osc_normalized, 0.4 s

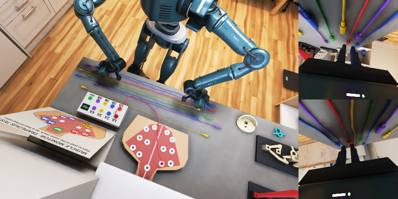R 459 -168 816, 21 -74 -64, 96 27 0, 15. L 254 516 818, -21 74 -64, -96 -28 0, 15. Base. Camera 747 370 1632, -36 -18 -92, -58 81 6

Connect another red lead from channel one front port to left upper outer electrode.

[0.001, -0.001, -0.011, 0.000, 0.000, 0.000, 0.73, -0.001, 0.002, -0.005, 0.000, 0.000, 0.000, 0.73, 0.000, 0.000, 0.000]
